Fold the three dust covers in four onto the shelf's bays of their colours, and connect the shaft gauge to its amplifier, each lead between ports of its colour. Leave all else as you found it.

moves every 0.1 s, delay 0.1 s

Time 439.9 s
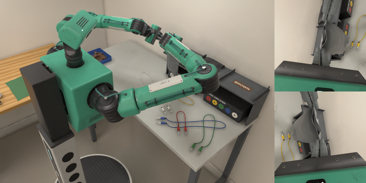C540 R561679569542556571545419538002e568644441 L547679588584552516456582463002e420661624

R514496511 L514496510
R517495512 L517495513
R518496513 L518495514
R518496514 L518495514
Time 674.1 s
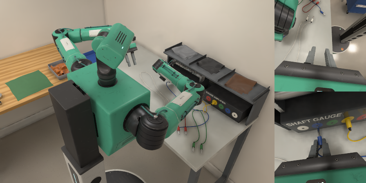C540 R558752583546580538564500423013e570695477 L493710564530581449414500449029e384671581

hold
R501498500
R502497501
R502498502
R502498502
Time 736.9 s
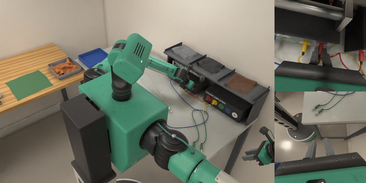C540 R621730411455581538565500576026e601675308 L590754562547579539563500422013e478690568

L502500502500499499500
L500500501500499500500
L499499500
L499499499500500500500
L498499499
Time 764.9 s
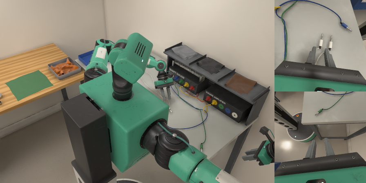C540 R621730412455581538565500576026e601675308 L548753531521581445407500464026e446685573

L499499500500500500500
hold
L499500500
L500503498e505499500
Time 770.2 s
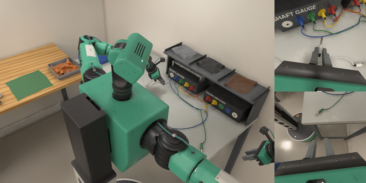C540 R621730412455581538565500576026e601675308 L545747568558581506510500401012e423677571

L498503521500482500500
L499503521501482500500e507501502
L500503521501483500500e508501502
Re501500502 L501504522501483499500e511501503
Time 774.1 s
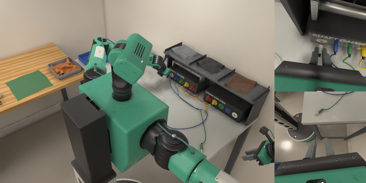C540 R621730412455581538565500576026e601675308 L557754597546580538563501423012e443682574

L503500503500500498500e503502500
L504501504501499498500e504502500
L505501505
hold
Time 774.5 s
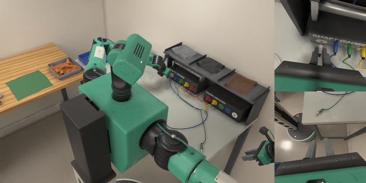C540 R621730411455581538565500576026e601676308 L557754597546580538564500423013e443682574

L505501505501500498500
hold
hold
L505501505500500500500
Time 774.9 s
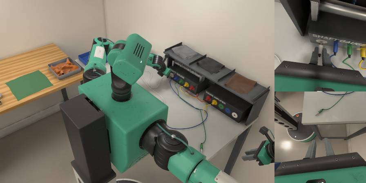C540 R621730412455581538565500576026e601675308 L557754597546580538564500423012e443682574

L505500505499500501500
L506500505500499500500
L505501504502497498500
L505501504503497496500
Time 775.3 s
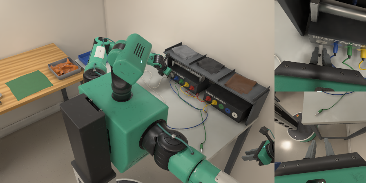C540 R621730412455581538565500576026e601675308 L557754597544581538564501423013e444681574

L505502504503499495500
L505502504503501495500
L505502505503502496500
L504502505501503498500
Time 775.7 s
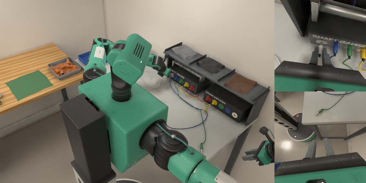C540 R621730411455581538565500576026e601675308 L557754597548578540564500423013e443682574

L504502505500503500500
L505501505499502501500
L505501505499501502500
L505501504500499500500
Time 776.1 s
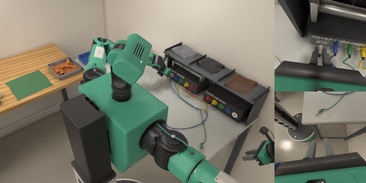C540 R621730412455581538565500576026e601675308 L557754597548580537562500421012e443682574

L505501504501498498500
hold
L505501504501499498500
hold
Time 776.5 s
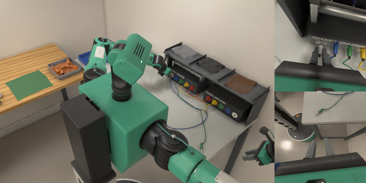C540 R621730412455581538565500576026e601675308 L558754598547580538563500422012e444682574

hold
L504501504
L505501505
L506501506
L506501506
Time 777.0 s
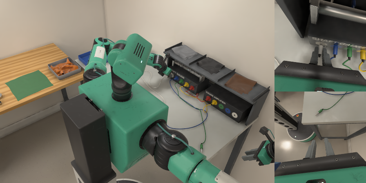C540 R621730411455581538565500576026e601675308 L559754598547579538563500423013e444682574

L506501505
L506501505
L506501505500500500500
hold
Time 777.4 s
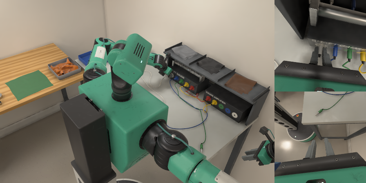C540 R621730412455581538565500576026e601675308 L560754599547580538563500423013e445682574

L504501504501499500500
L504501504501498499500
L504501504502498497500
hold
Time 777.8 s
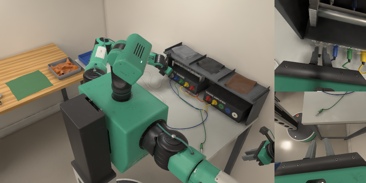C540 R621730412455581538565500576026e601675308 L560754599545580539564501423013e446682574

L504502504502500497500
L504502505502501497500
L505502505501502498500
hold
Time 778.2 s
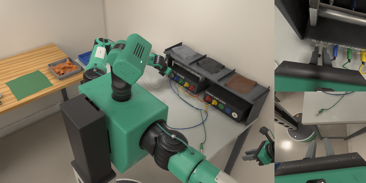C540 R621730411455581538565500576026e601675308 L560754599548579539563500423012e445683574

L505501505500501500500
L505501505500501501500
L505501505500500500500
L505502505501499498500
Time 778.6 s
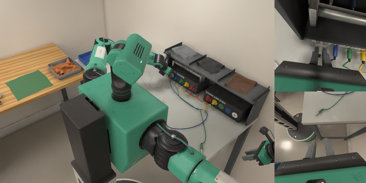C540 R621730411455581538565500576026e601675308 L560754599547580538562500422012e446682574

hold
hold
L505502505501499499500
hold
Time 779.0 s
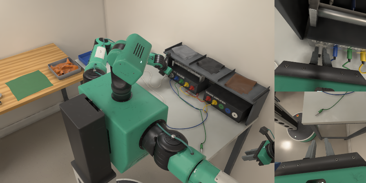C540 R621730411455581538565500576026e601675308 L560754599547580538563500422012e446682574

hold
L503501503
L502501502
L500500501500500500500
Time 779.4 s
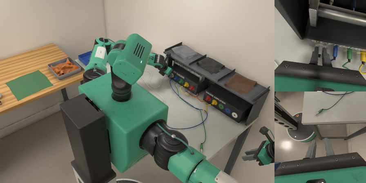C540 R621730412455581538565500576026e601675308 L560754599547580538563500423012e446682574

L499500500
L499500499
L498500499e501498500
Le501498500
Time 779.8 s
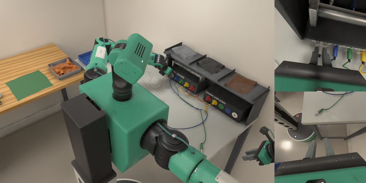C540 R621730412455581538565500576026e601675308 L560754599546580538563500423012e445682574

L498500498
hold
hold
L499500499499500500514
L499500500
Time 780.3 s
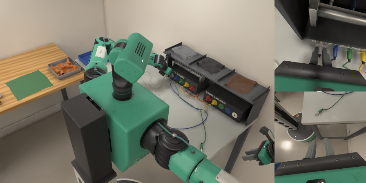C540 R621730412455581538565500576026e601675308 L560754599547580539563500423012e445682574

hold
L499498500
L498496498
L495493496
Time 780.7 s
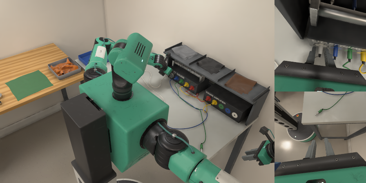C540 R621730412455581538565500576026e601675308 L559754599547580538563500423026e445682574

L490488493
L487483490
L486481489
L487482490
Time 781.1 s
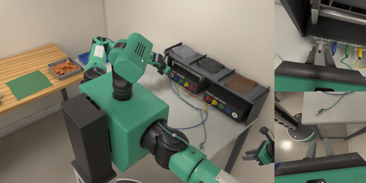C540 R621730412455581538565500576026e601675308 L556750596547580538563500423026e441680573

L489486492
L492491495
L496495497
hold
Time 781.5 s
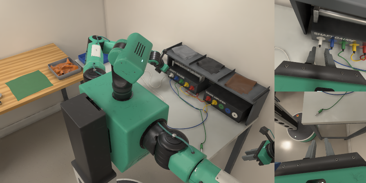C540 R621730412455581538565500576026e601675308 L552744593547580538563500423026e436678573

hold
hold
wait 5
R494500505500499500500
R488501513500497500500 L499499499
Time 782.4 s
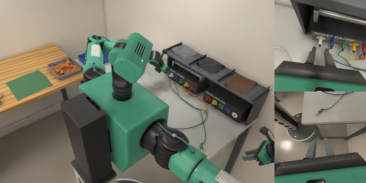C540 R621730412455581538565500576026e601675308 L552744593547580538563500423026e436678573

R480502524500495500500
R473503532500494500500
R468504537500492499500
R466505539500492500500
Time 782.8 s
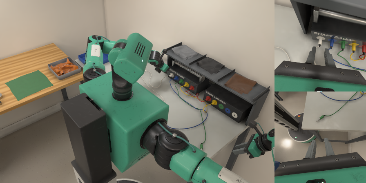C540 R612731423452581535559500581026e606676314 L552744592547580538563500423026e436678573

R465505540500492500500e525503536
R465505540500492500500
R466504540501492500500
R465505539501492500500
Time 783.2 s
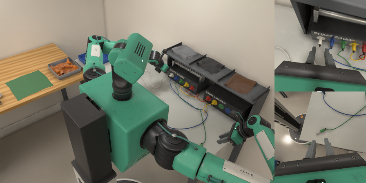C540 R597734439449581528549500587026e616678328 L552744592547580538563500423026e436678573

R465505539500492500500
R465506539500492500500e518506553
R465507539501491500500e516504553
R465509537501491500500 Le504497501
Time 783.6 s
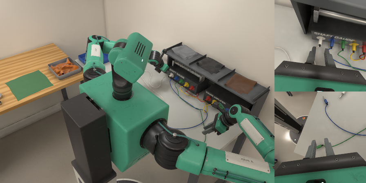C540 R583736456446581522538500593026e624681348 L552744593547580538563500423026e435678573

R464510536500491500500
R465509536500491500500
R464510536500491500500e501509559
R464511536501491500500e497508558 Le503503501
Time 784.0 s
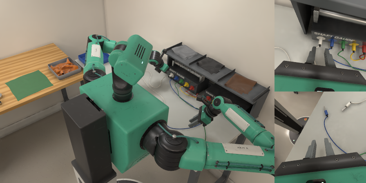C540 R568741471443581514524501597026e628685372 L552744593547580538563500423026e436677573

R464511535501491500500e494509557
R465513532501491500500e491511554 L499501499
R464514528501492500500
R465516522500493500500
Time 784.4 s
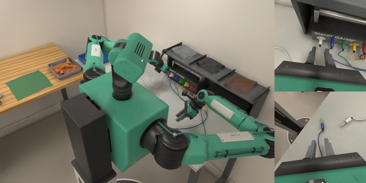C540 R553746486441581506511500599026e626688396 L552744593547580538563500423026e436678573

R473514515500495500500
R482509508
R491504502501499500500
hold
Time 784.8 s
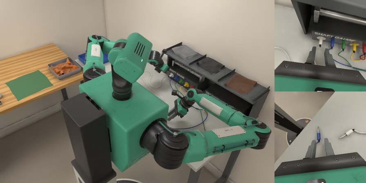C540 R542752492441581502505500600026e621693410 L552744593547580538563500423026e436678573

hold
hold
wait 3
R501499497
hold
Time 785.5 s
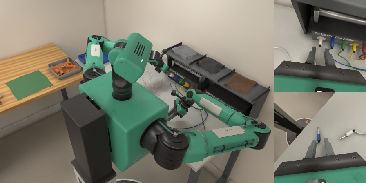C540 R542752492441581503504500600026e621694410 L552744593547580538563500423026e436678573

hold
hold
R498503498500501500500
R495507497500503500500
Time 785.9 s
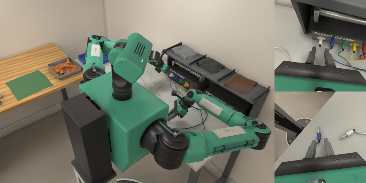C540 R543752492441581503505500600026e621694410 L552744593547580538563500423026e436678573

R492511496500505500500
R491513496500506499500e499504500
R492513496500505499500e499504500
R493511497500504500500e499504500
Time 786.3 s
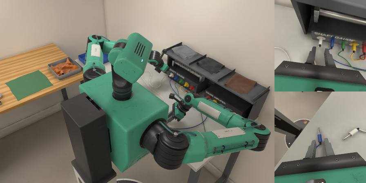C540 R539757491442581507512500599026e621695409 L552744593547580538563500423026e436678573

R494509498
R495506499
R496505499
R498504499
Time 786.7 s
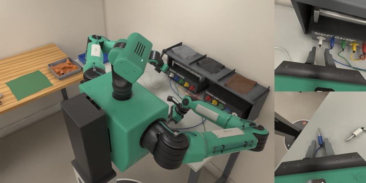C540 R537761490442581508514500599026e621697410 L552744593547580538563500423026e436677573

hold
hold
R499499499501500500489
hold
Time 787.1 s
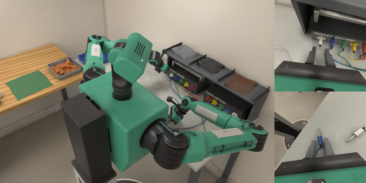C540 R537761490442581508514500599025e620698410 L552744593547580538563500423026e436677573

hold
hold
R500499498500500500485
hold
R500499499
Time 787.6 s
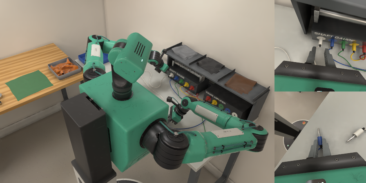C540 R537761490442581509514500599012e620698410 L552744593547580538563500423026e436677573

hold
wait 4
R502496498500501500500
R504492498500503500500
R508487499500504500500
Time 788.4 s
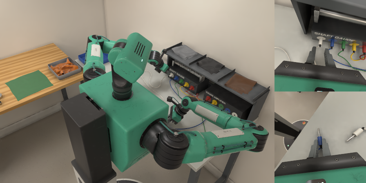C540 R537761490442581509515500599012e620698409 L552744593547580538563500423026e436677573

R511483499500506500500
R514481499500508500500
R517481498500510500500
R519483499500513500500e508485482
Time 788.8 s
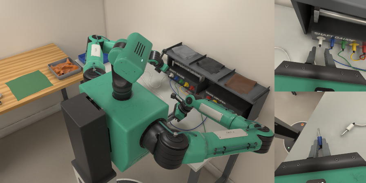C540 R542754490443581515525500597012e623694405 L552744593547580538563500423026e436677573

R521486499500515500500
R522487499500517500500
R523488499500517500500
R523488499500518500500
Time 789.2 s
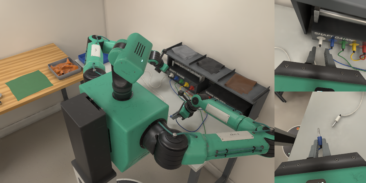C540 R551748491448581527546500589012e626688397 L552744593547580538563500423026e436678573

R524488499500518500500
R523489499500518500500
R523489499500517500500
R524488499500518499500
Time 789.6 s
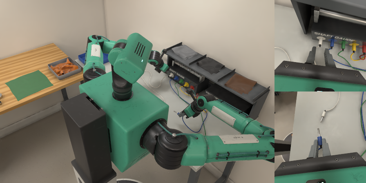C540 R561744491456581540568500573012e628684388 L552744593547580538563500423026e436678573

R524489499500518499500e502488485
R523491499500518500500e501488488
R523493500500518500500e501493488
R521498500500517500500
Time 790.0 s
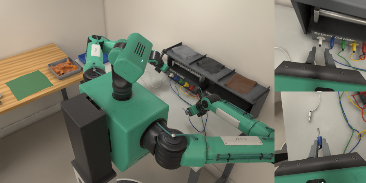C540 R571739491469581550585500553012e629679381 L552744593547580538563500423026e436677573

R520501499500517499500
R520503499500518499500
R520504499500518500500
R520504500500518500500
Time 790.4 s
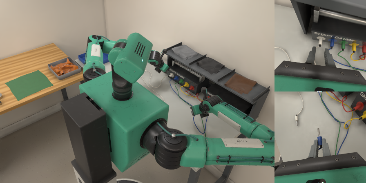C540 R580740491483581556595500530012e629679377 L552744593547580538563500423026e436677573

R521503500500518500500
R521503499500518499500
R520504499500518499500
R520504499500518500500e500503501
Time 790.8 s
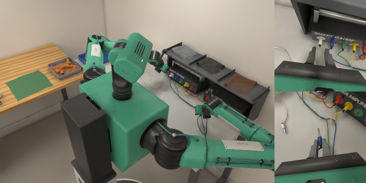C540 R589742492498581559600500504012e628682375 L552744593547580538563500423026e436677573

R520504499500518500500e500504502
R520503498499517499500
R519504498499517499500
R520503499500518500500
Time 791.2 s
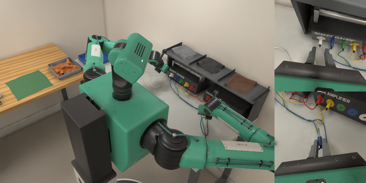C540 R598744492513581557598500478012e628684375 L552744593547580538563500423026e436678573

R520503498500518500500
R520503498500518499500
R520504498500518499500
R520506501500518500500
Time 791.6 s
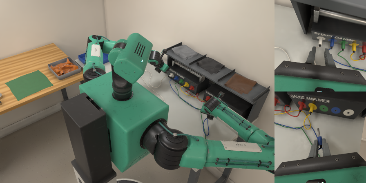C540 R606745492528581552588500453012e628687377 L552744593547580538563500423026e436678573

R521508504500517500500e499504515
R522510506500517499500e498507518
R522510508500516499500e497509520
R521510509500514499500e497508519
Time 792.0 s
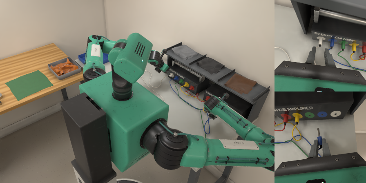C540 R616749494540581543574500432012e627690383 L552744593547580538563500423026e436677573

R519506510500511499500
R514504508500507500500
R510501506
R507499504
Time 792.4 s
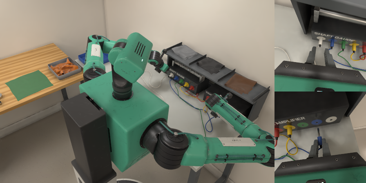C540 R623752499546581537564500423012e626693389 L552744593547580538563500423026e436677573

R505499503
hold
hold
hold
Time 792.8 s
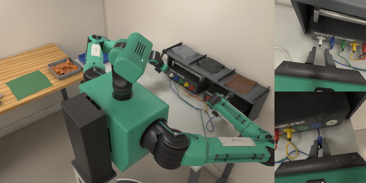C540 R625752500546581537564500423012e626693390 L552744593547580538563500423026e436677573

hold
R500498501
R501498503
R502499503
R503499502
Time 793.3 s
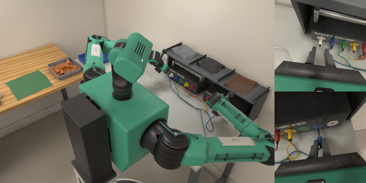C540 R625752501546581537564500423012e626693391 L552744593547580538563500423026e436677573

R503499501
R503499501
R503499501
R503499501
